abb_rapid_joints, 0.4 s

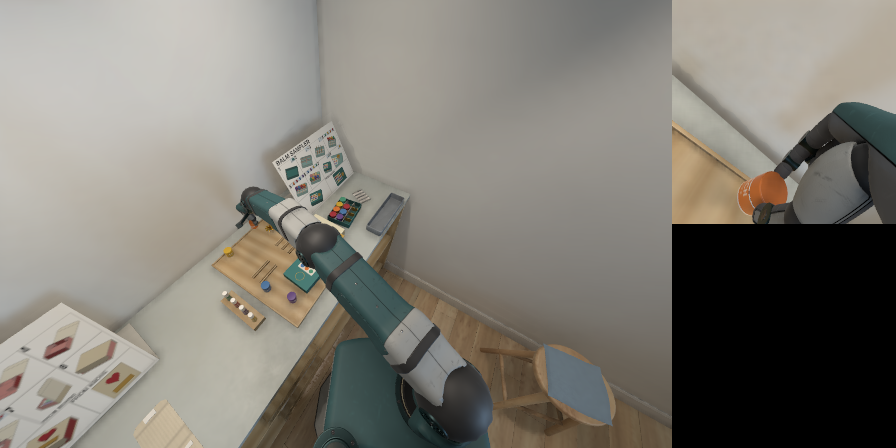R joints -51 73 41 29 -10, 547 622 103, 9 -5 -99, 51 86 0, 15, tips 15 25 124, 15 67 125, 6 44 68. Torso joints 689. Base. Head 9 51. Camera 15 186 815, 62 10 -78, 16 -99 0
MoveAbsJ [-51.3,72.8,40.5,28.9,-10.0], vmax, fine, tool0;
g_MoveTo 15.2;
Set_thumb [15.1,25.0,124.1];
Set_index [15.2,66.8,125.4];
Set_middle [6.3,43.6,68.1];
Set_torso [689.3];
Set_base [0.0,0.0,0.0];
Set_head [9.1,51.0];

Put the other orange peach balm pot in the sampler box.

MoveAbsJ [-43.9,64.8,55.0,22.8,-10.2], vmax, fine, tool0;
g_MoveTo 0.3;
Set_thumb [15.8,33.2,122.5];
Set_index [16.1,58.9,123.7];
Set_middle [6.3,44.6,64.5];
